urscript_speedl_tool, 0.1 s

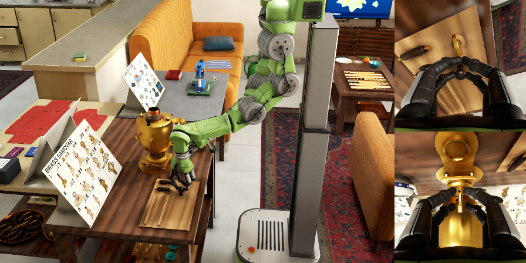R -84 997 1621, -76 61 24, -30 0 -95, 13, tips 19 -14 147, 18 14 147, -18 16 147, -18 -16 147. L -83 1064 1420, 0 100 0, 87 0 -50, 0, tips 18 9 143, 18 -5 141, -18 -17 146, -18 18 146. Base. Camera 1111, -1 49 87, 100 2 0

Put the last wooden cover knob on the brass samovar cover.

speedl(in_tool([0.000, 0.000, 0.000, 0.00, 0.00, 0.00]), a=5) # right
rq_move(229) # right
set_thumb([0.000, 0.000, 0.000]) # right
set_index([0.000, 0.000, 0.000]) # right
set_middle([0.000, 0.000, 0.000]) # right
set_ring([0.000, 0.000, 0.000]) # right
speedl(in_tool([-0.002, -0.004, -0.086, 0.00, 0.00, 0.00]), a=5) # left
rq_move(255) # left
set_thumb([0.000, 0.000, 0.000]) # left
set_index([0.000, 0.000, 0.000]) # left
set_middle([0.000, 0.000, 0.000]) # left
set_ring([0.000, 0.000, 0.000]) # left
set_base([0.000, 0.000, 0.00])
